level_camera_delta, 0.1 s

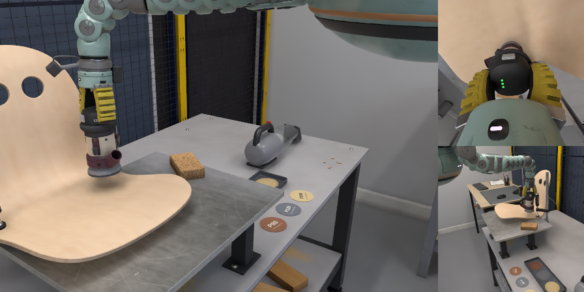R -267 270 856, -3 99 -9, -67 5 74, 56. Camera 631, 0 37 93, 100 -1 0

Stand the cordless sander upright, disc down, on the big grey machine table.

R499476500500500500490
